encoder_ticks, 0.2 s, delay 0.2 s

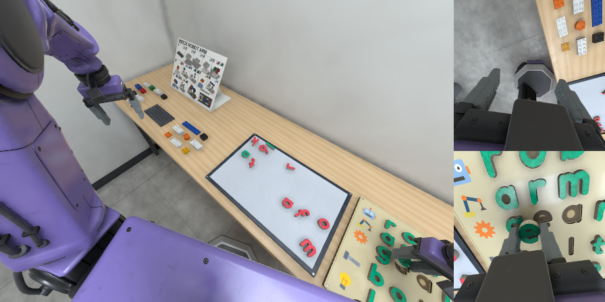R joints 133 131 53 129 -63 -132 78, 284 -484 50, 1 1 -100, -44 -90 -2, 35. L joints 165 -9 -44 109 41 -78 7, 380 460 269, 0 0 -100, 57 -82 0, 94. Torso joints 705. Base. Camera 119 22 603, 56 18 -81, 31 -95 0
3561,3541,2655,3516,1330,544,2941,35,3921,1950,1545,3293,2510,1158,2125,94,705,0,0,2048

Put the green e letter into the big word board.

3551,3574,2651,3483,1266,577,2846,33,3921,1949,1545,3293,2510,1157,2125,94,705,0,0,2048
